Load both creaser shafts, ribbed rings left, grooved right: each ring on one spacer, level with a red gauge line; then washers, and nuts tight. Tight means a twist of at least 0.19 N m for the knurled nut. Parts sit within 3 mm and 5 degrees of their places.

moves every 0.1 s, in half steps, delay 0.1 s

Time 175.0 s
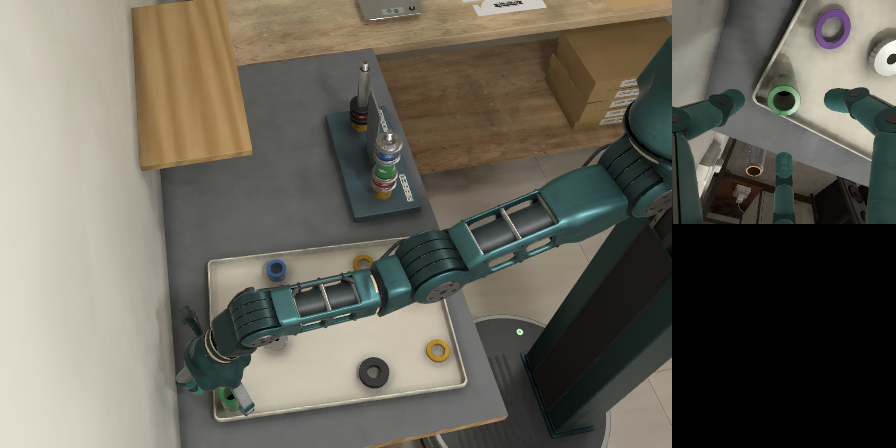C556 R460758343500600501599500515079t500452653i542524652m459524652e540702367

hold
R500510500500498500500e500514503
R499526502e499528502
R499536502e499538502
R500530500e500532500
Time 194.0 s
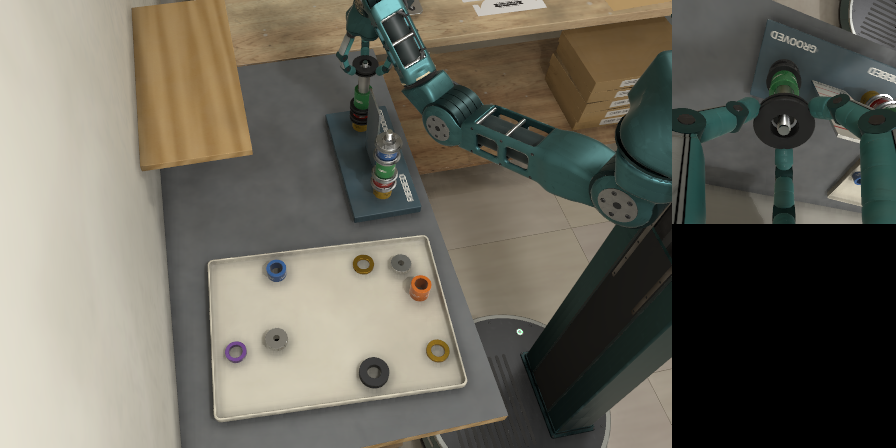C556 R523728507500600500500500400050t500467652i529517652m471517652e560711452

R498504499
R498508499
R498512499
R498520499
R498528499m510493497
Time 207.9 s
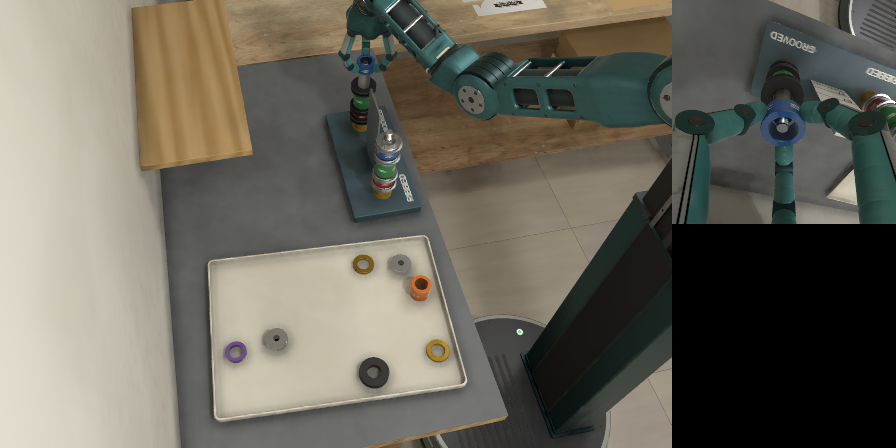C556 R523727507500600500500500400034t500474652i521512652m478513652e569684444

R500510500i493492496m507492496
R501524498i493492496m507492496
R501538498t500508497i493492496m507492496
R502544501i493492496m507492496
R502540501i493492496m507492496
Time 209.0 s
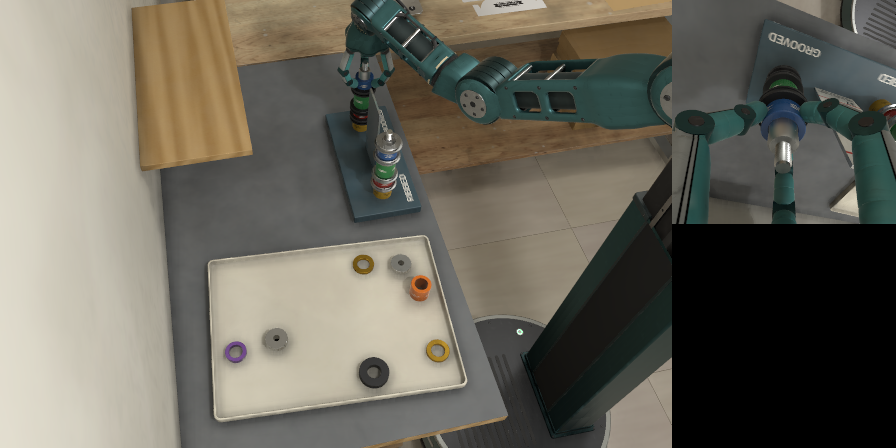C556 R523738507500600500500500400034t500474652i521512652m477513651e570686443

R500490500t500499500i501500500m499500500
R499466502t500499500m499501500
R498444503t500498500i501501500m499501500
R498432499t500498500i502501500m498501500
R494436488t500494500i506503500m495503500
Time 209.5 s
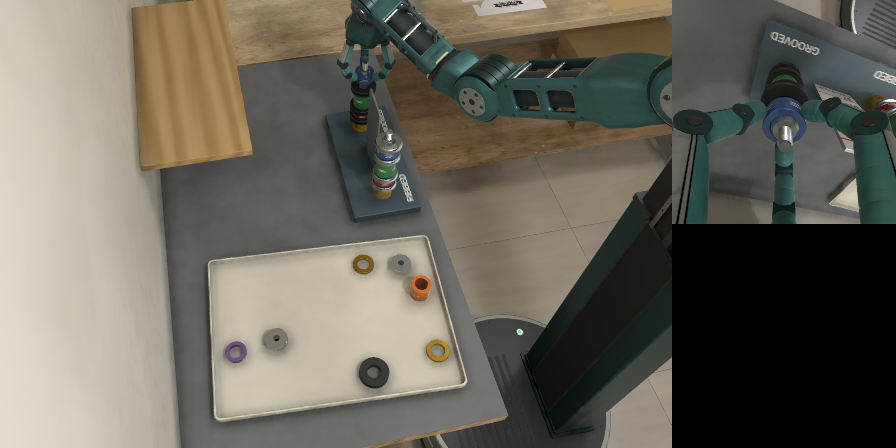C556 R522729507500600500500500400039t500472652i523513652m476514652e569684444

R481460460498498499500t500489500i511506500m490506500
R468486430498496499500
R461510409498494499500t500494500
R459524400498494499500
R462532395497494500500
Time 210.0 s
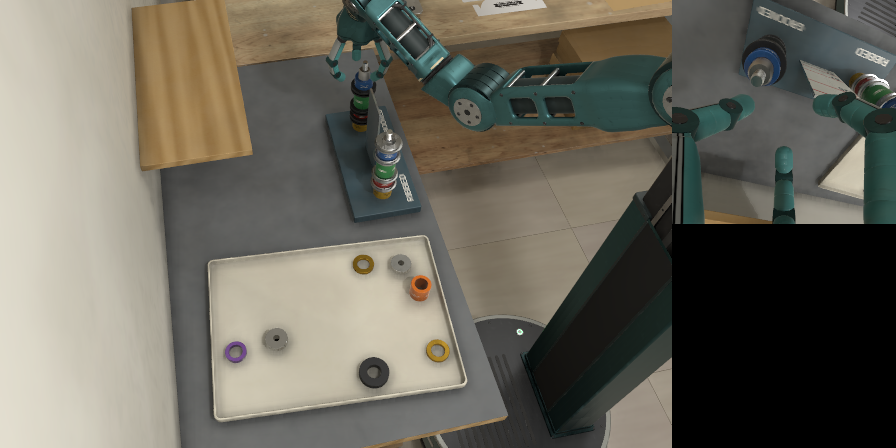C556 R516724491500600500503500400062t500461652i534520652m466520652e565689434

R468534397497496500500t500499500
R474534399498496499500
R478534397498494499500
R485534395498494499500
R490534391498494499500
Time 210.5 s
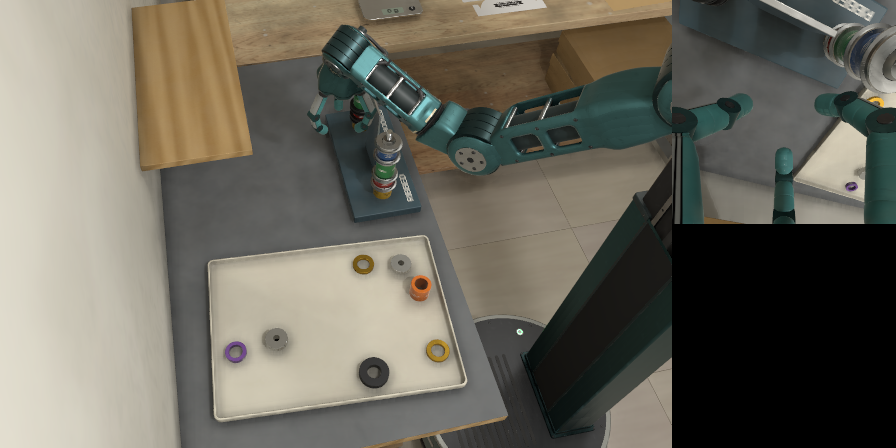C556 R508733463500600499508499400063t500460652i534520652m465520652e566698418

R493534391498494499500
R496534394497494500500
R501532394497496500500
R504530394498494499500
R506530394498494499500
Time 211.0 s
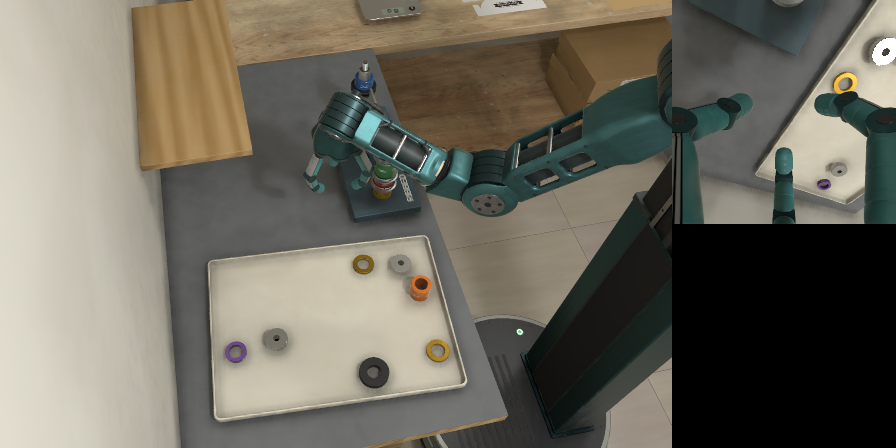C556 R507742435501600498513498401063t500460652i534520652m465520652e571705403

R510532392497494500500
R515530393497494500500
R516530394500494500500
R519530393500494500500
R521530395500492500500
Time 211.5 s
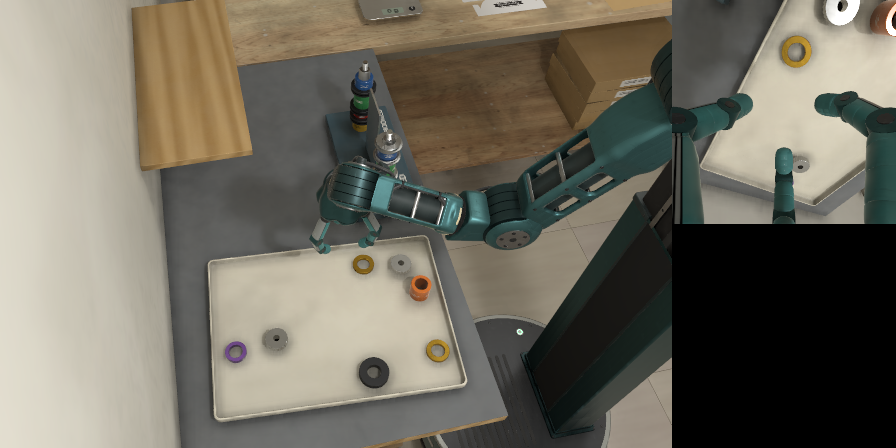C556 R511750406501600498519498402063t500460652i534520652m465520652e578710391

R524530394500492500500
R525530396500494500500
R527530397500494500500
R530530396500492500500
R532530396500492500500
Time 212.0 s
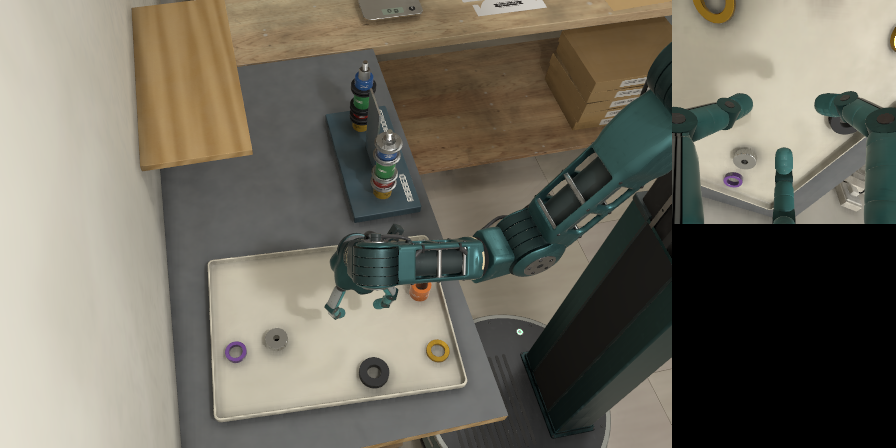C556 R517758377500600499525499403063t500460652i534520652m465520652e583712381

R532530403500492500500
R527526420500494500500
R520518442500496500500
R509508469
R502502491
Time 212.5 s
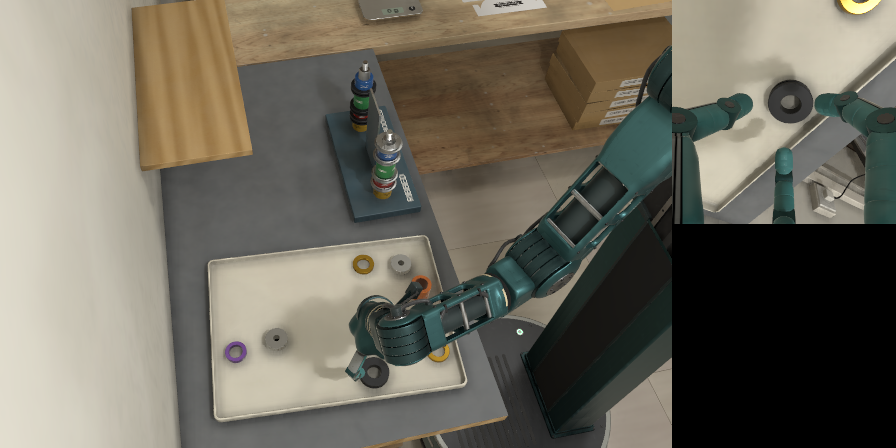C556 R524764357500600501530501405063t500460652i534520652m465520652e585711374

hold
hold
R502516501
R502534501
R500542503
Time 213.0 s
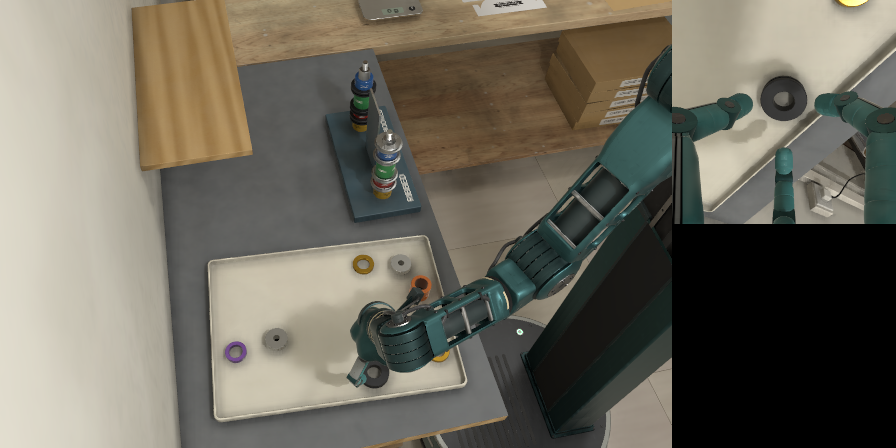C556 R524767356500600500531500405063t500460652i534520652m465520652e586711374

R500542503
R500538503
R500532500
R500518500
hold
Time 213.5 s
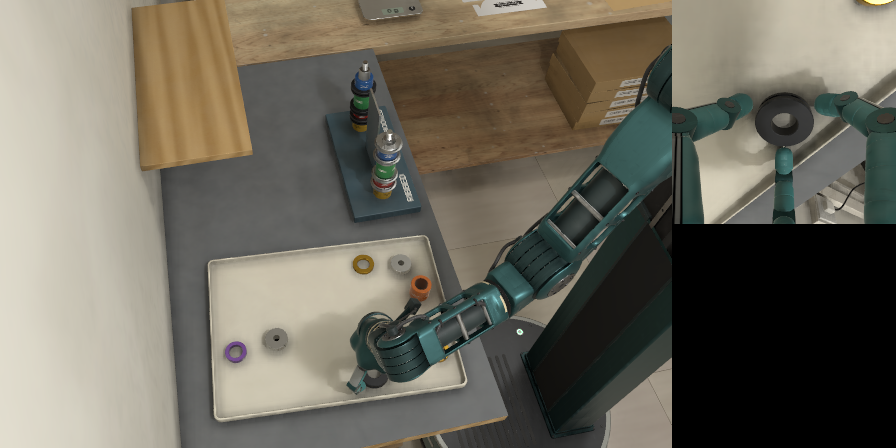C556 R524777356500600500531500405063t500460652i534520652m465520652e585711374

R500500500
hold
Rt500502500i498499500m502499500
Rt500507500i493496500m506496500
Rt500511500i490494500m510494500
Rt500505500i497498500m503498500
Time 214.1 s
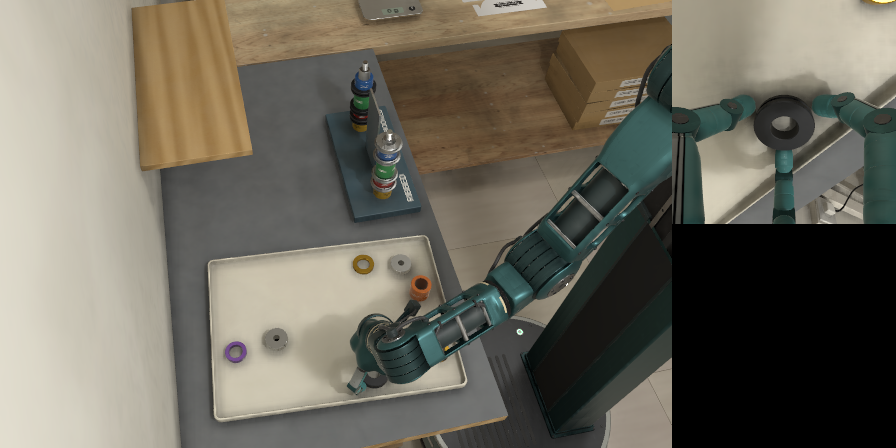C556 R524777356500600500531500405052t500466652i529517652m470517652e585711374

Ri497498499m503498499
Rt500504498i492496497m508496497
R500498500t500507497i490494496m510494496
R500488500
R500476500t500506498m509495497
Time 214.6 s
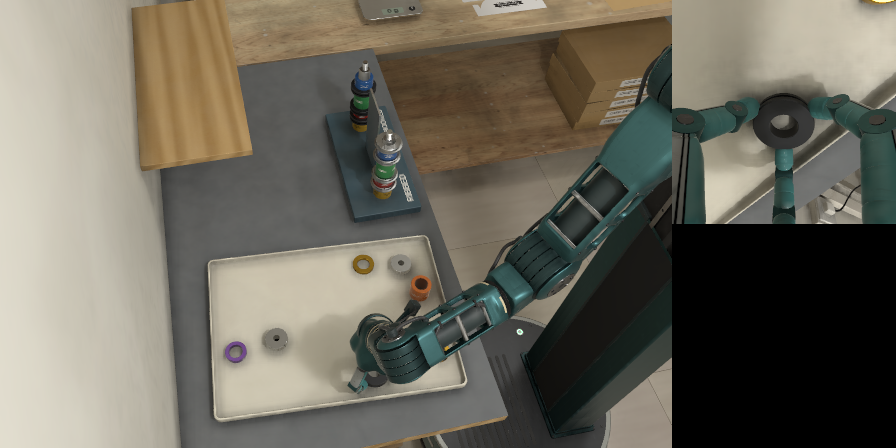C556 R524776356500600500531500405050t500467651i528516652m471517652e586711374

R500460500
R500450500
R500452500
R500462500
R500480500
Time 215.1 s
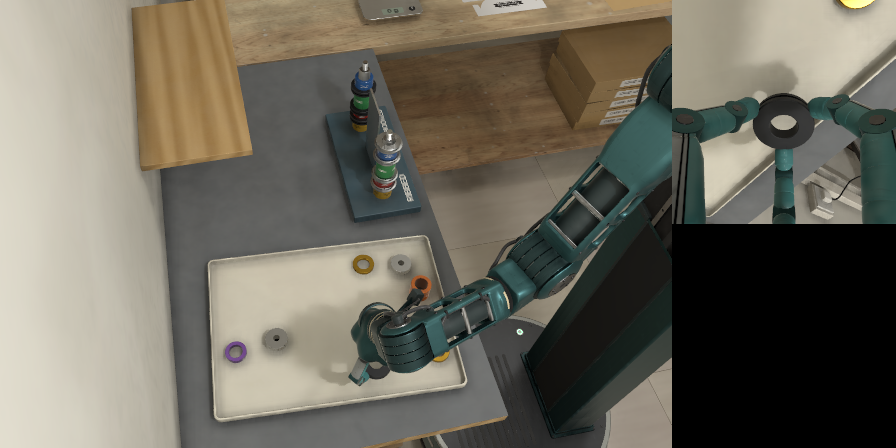C556 R524765356500600500531500405050t500467651i528516652m471517652e586711374

R500492500
hold
hold
R498496526
R496490555498504499500
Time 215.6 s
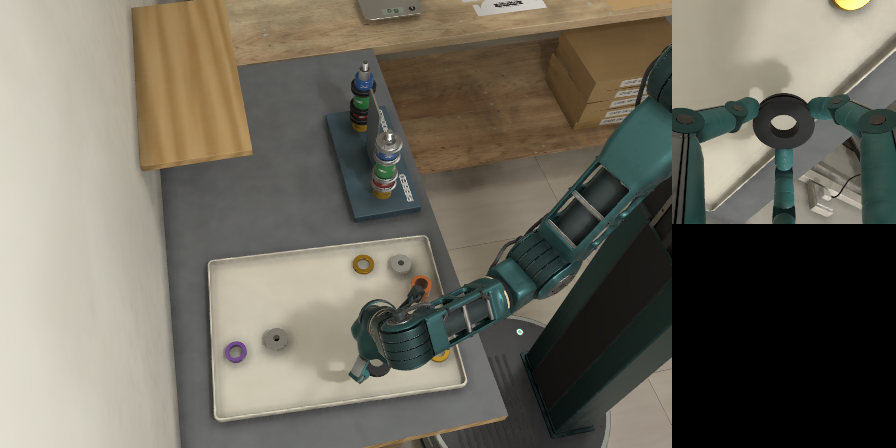C556 R524764358500600500531500405050t500467651i528516652m471517652e586712375

R496482583498506499500
R496478603498508499500
R494474609497508500500
R491472607498508499500
R489470605500508500500
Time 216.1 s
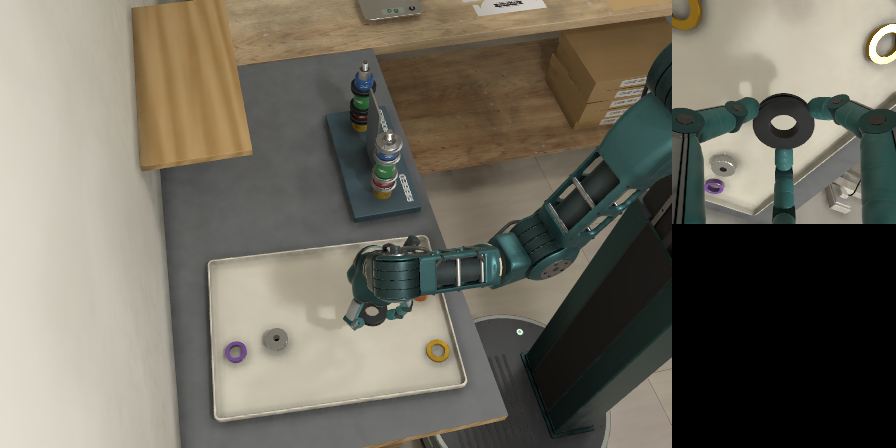C556 R523758384501600497524497403050t500467651i528516652m471517652e588714386

R485470605500508500500
R484470606501508498500
R481470607501508498500
R479470605502506501500
R480468604502506501500
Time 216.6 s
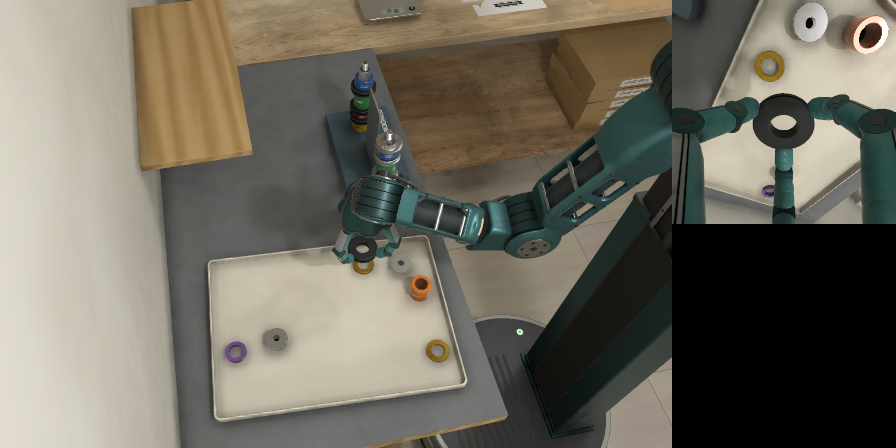C556 R518750412501600497517497402050t500467651i528516652m471517652e583713395

R480466604503506500500
R480468604503506500500
R482468605502506501500
R486466603500506500500
R488462604500506500500
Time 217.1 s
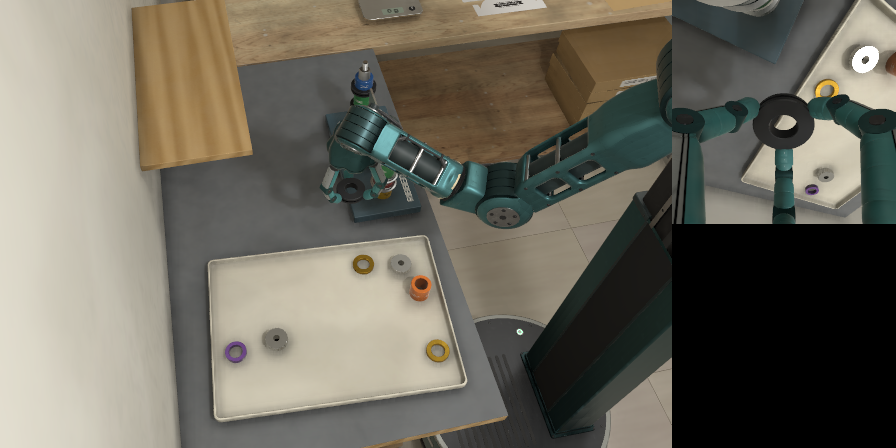C556 R513741441501600497512497401050t500467651i528516652m471517652e574706407

R489462603502506501500
R493460604
R497460602502504501500
R503458601502506501500
R508458600503506500500
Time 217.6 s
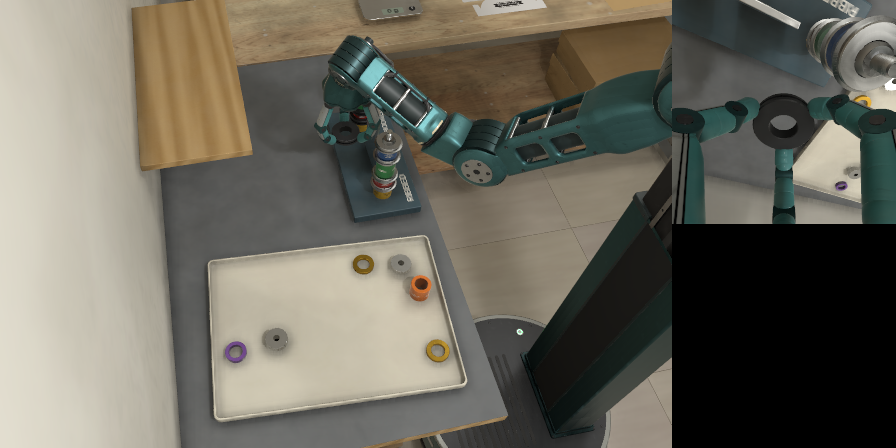C556 R512732466501600497508497400050t500467651i528516652m471517652e568699420

R514458602504506501500
R518462600
R523466594502504501500
R526472584502504501500
R526480574504504501500
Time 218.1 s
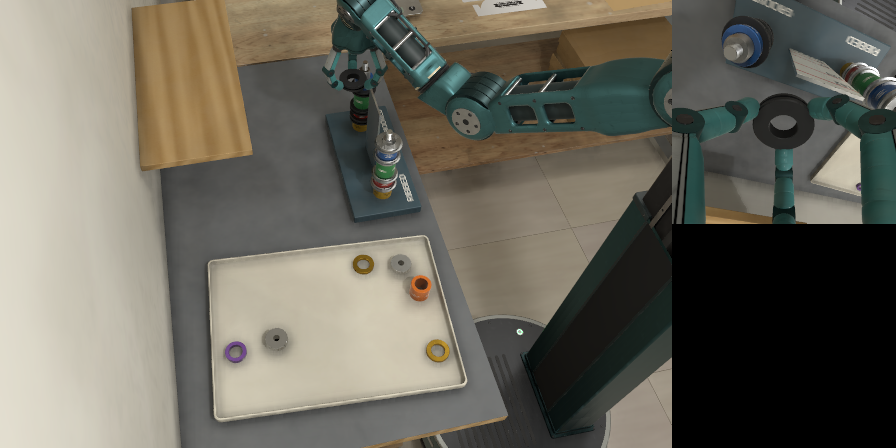C556 R517721494500600498503498400050t500467651i528516652m471517652e565686438

R525488562504504501500
R524504551
R519522540502502501500
R513538523
R505544504
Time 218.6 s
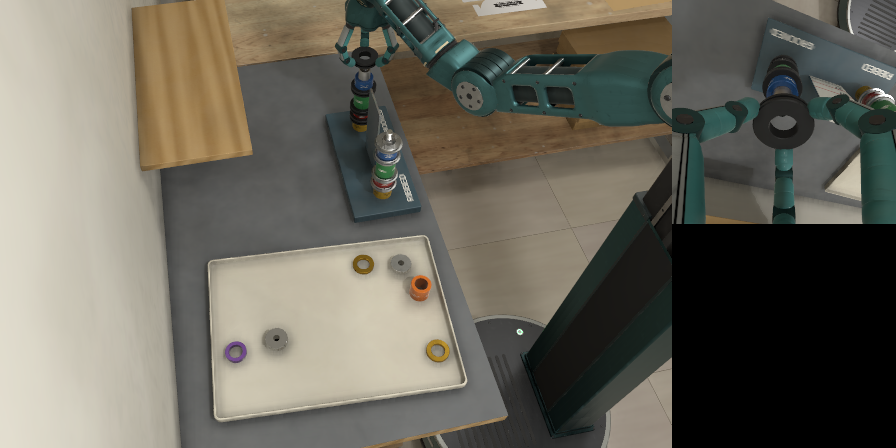C556 R523724507500600500501500400050t500467651i528516652m471517652e568683444

R502530497
hold
hold
hold
R500500500
hold
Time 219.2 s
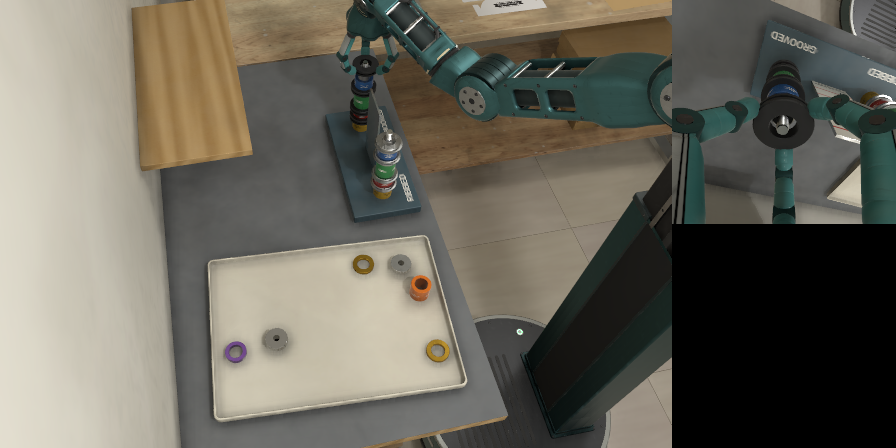C556 R523728507500600500501500400050t500467651i528516652m471517652e569685443

R497502500
R497506500
R498510499
R500518500
R500526500
R500524500
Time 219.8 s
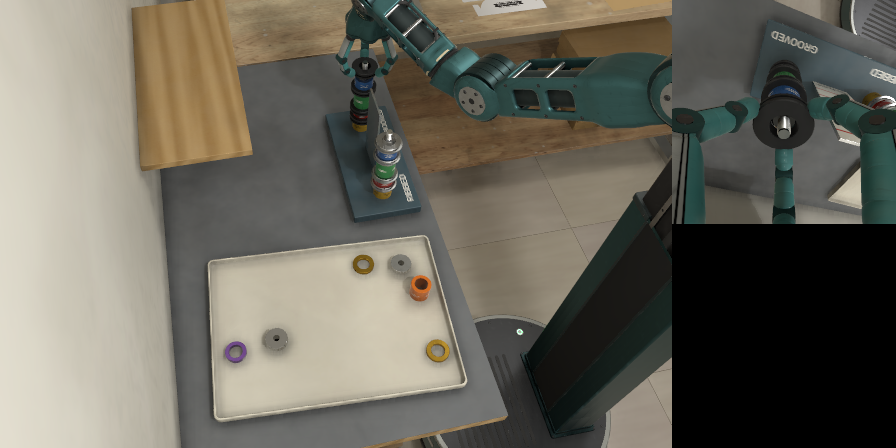C556 R523731507500600500500500400050t500467651i528516651m471517652e569685443

R500512500
hold
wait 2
R500500500
Rt500503499i496497499m504497499
R500496500t500499500i499500500m501500500
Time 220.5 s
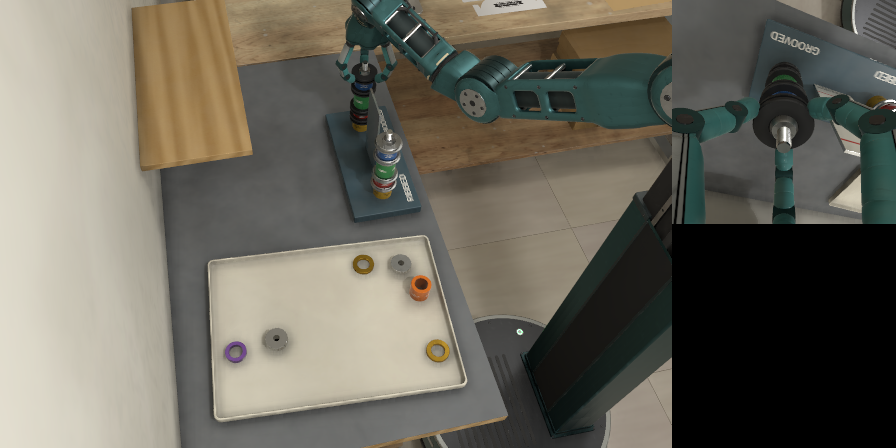C556 R523734507500600501501501400050t500467651i528516652m471517652e569685443

R500480500i501500500m499500500
R498458499t500498500i501501500m499501500
R500446500t500498500i502501500m498501500
R501444498t500497500i502501500m498501500
R501458498t500497500i504502500m497502500
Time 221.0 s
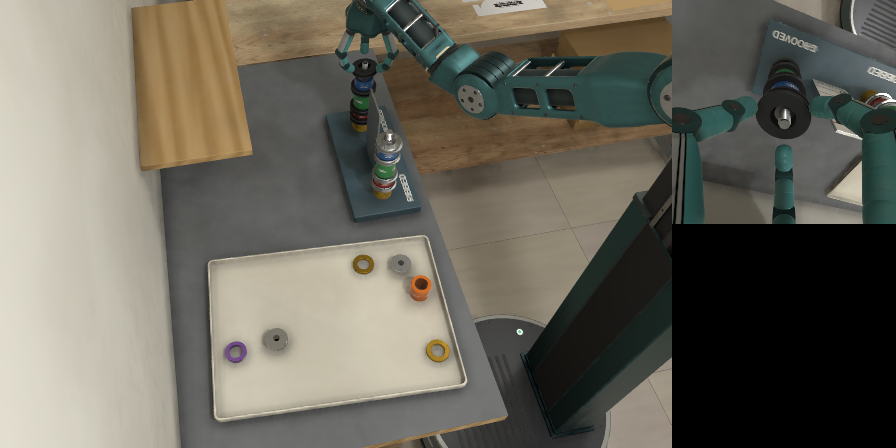C556 R523725507499600501500501400055t500464652i530518652m469518652e569684444

R500480500t500497500i504502500m497502500
hold
Rt500498500i502501500
Rt500499501
Rt500497501i503502501m497502501
Rt500487503i512507503m488507503
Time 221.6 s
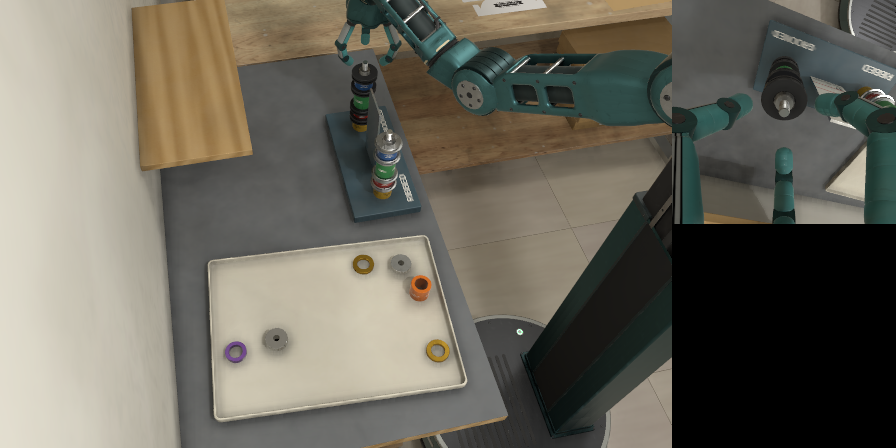C556 R523721507500600501501501400065t500459652i535520652m465520652e568682444

Rt500472503i525514503m475514503
Rt500464500i532518500m468518500
Rt500471497i527515497m473515497
Rt500483497
hold
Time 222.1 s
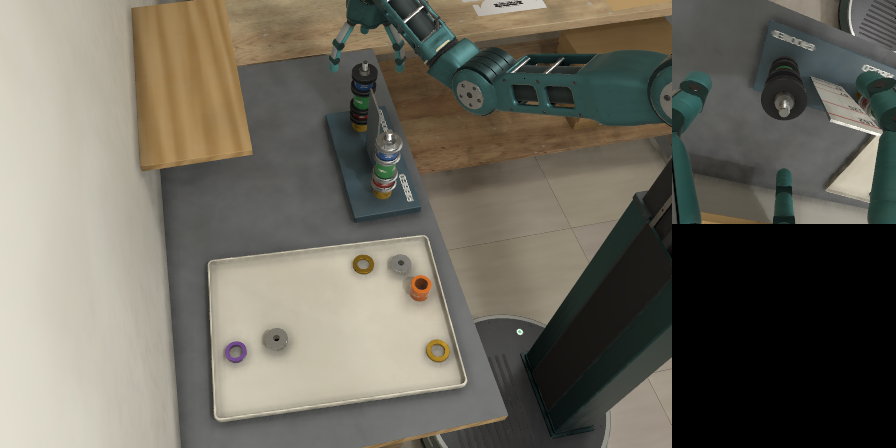C556 R523721507500600501501501400147t500418653i571541653m429541653e568682444

hold
hold
hold
R491498475500496500500t500510500i495497500m505497500
R480498447500488500500t500513500i490494500m510494500
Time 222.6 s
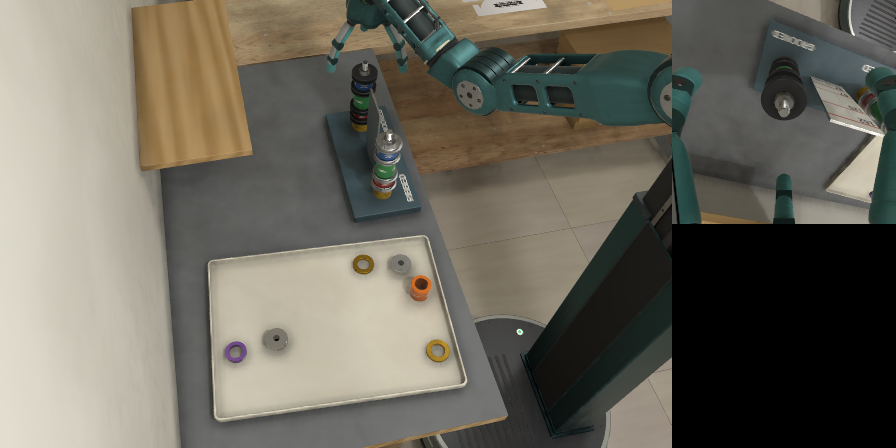C556 R523721506500600501501501400148t500416653i573542652m427542652e568682444

R473502421500480500500t500511500i490494500m510494500
R472506402500476497500t500507500i490494500m510494500
R474512394500474497500t500505500i490494500m510494500
R478516394498474499500t500504500i490494500m510494500
R482520395498474499500t500505500i490494500m510494500
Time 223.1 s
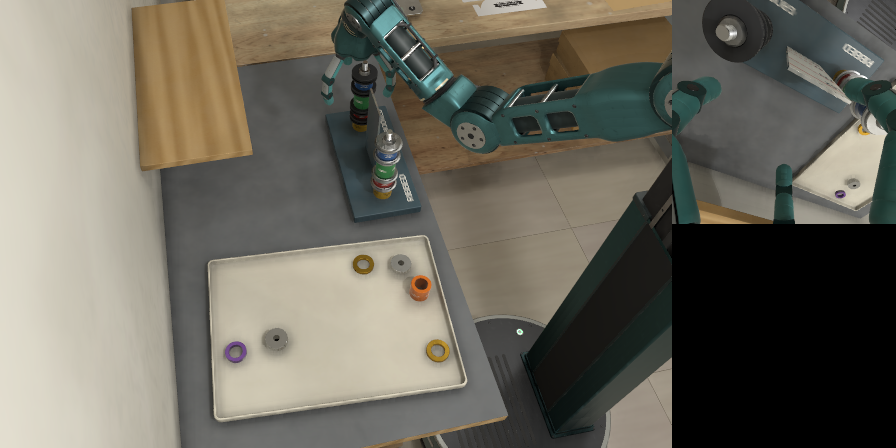C556 R515723480500600501523501403112t500433653i555532653m445532653e568694429

R487520396500472500500t500507500i490494500m510494500
R490524396500470500500t500508500i490494500m510494500
R494528394498470499500t500509500i490494500m510494500
R498530395498470499500t500509499i490494495m510494495
R504532397498468499500t500509500i490494491m510494491
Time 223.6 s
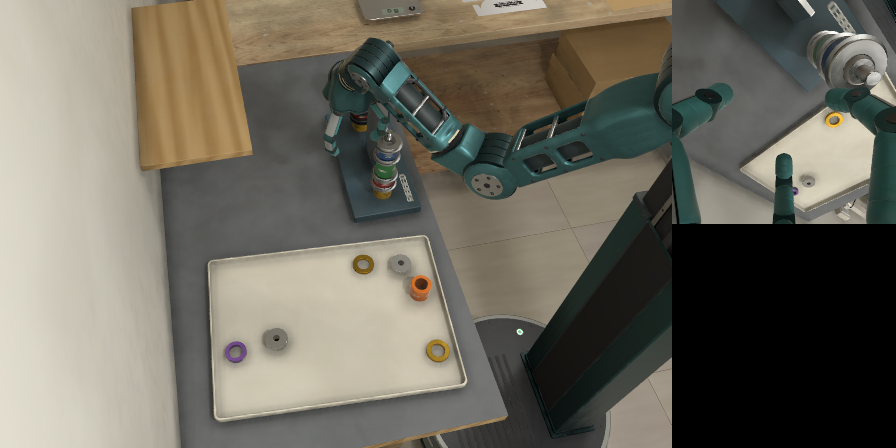C556 R513730452501600501548501412081t500445653i539523652m461523652e574705413

R507534399500468497500t500508500i490494487m510494487
R510536399501468498500t500511496i496498493m504498493
R514538400500466500500t500512491i496498493m504498493
R520538399498466499500t500512489i498499497m502499497
R523538402498466499500t500505494
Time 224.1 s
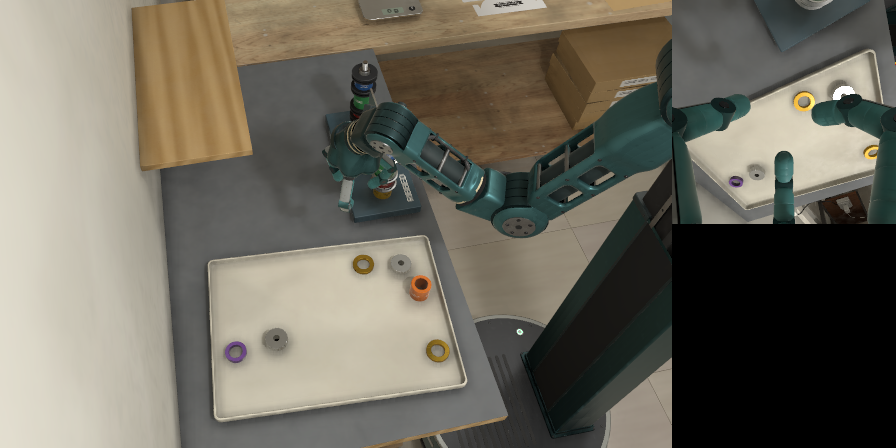C556 R516739425501600503573501431053t500462644i529517638m471517638e585713400

R527540402500466500500t500503494
R532540406500464500500t500502496
R538540408498464499500t500502500i498499499m502499499
R543540409498464499500t500503502i495497497m505497497
R546540411497464500500t500501499i501500500m499500500
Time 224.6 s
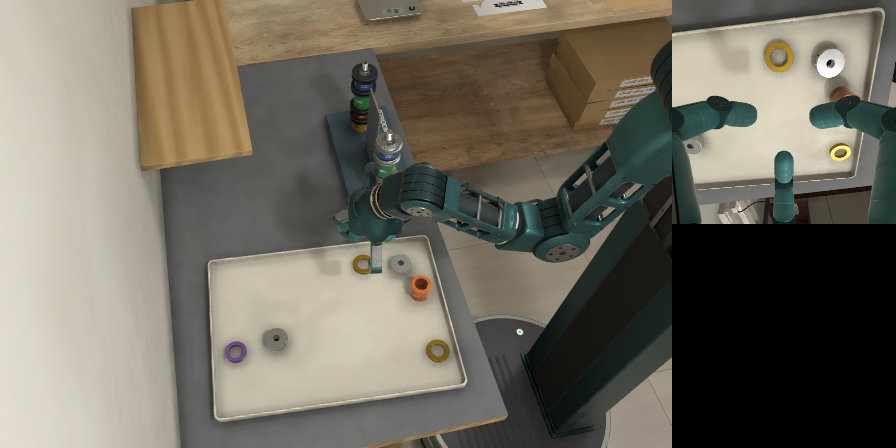C556 R525750399501600504591501459047t500467641i527515637m473515637e601719393

R550542415497464500500t500501497
R557544420497462500500
R560542425497462500500
R565542429497464500500
R570538435496464499500
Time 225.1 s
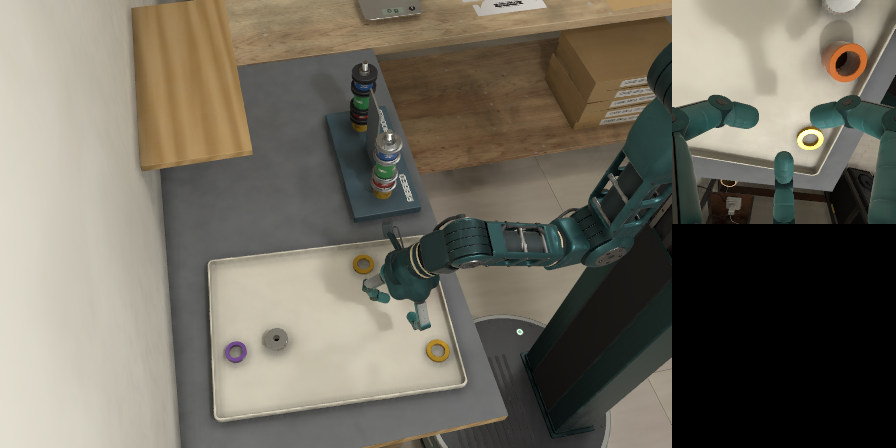C556 R540761378499600503600501492049t500468638i529517638m471517638e619720395

R572534442496464499500
R563526458496472499500
R548518471497480498500
R527510485498488499500
hold
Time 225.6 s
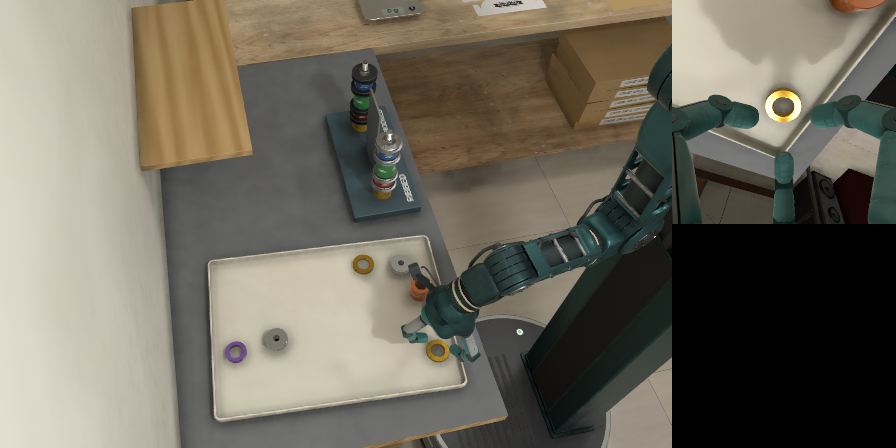C556 R555767367500600501599500516049t500468638i529517638m471517638e630719401

hold
hold
R497518498
R494538498
R494550498
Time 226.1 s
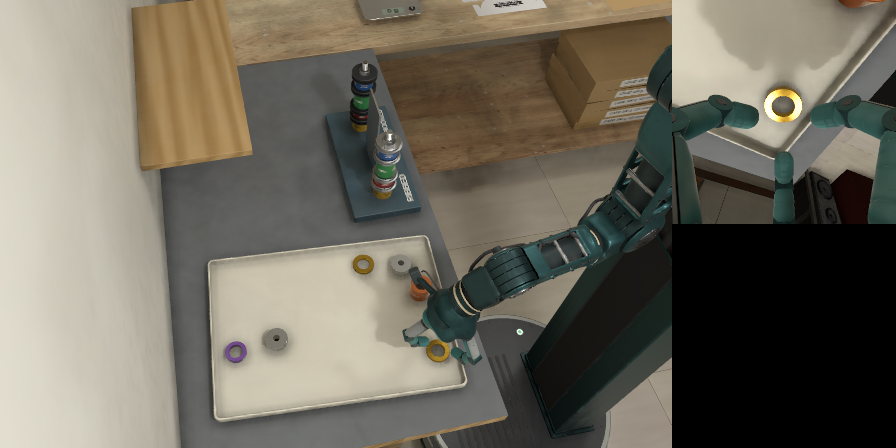C556 R554771367500600501599500516049t500468638i529517638m471517638e630719400

R496550499
R498546499
R500538500
R500522500
hold
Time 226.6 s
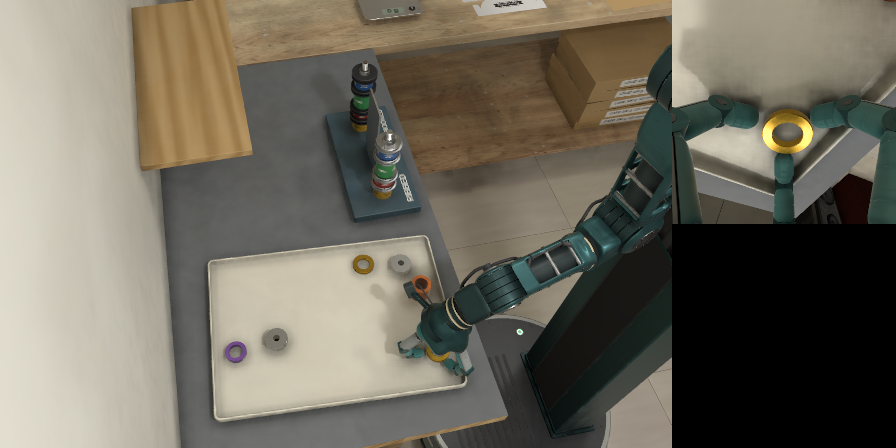C556 R554781367500600500599500516049t500468637i529516637m472516637e629719400

Rt500499500
hold
Rt500502500i497498500m503499500
Rt500508500i492496500m507496500
Rt500502500i498499500m502499500
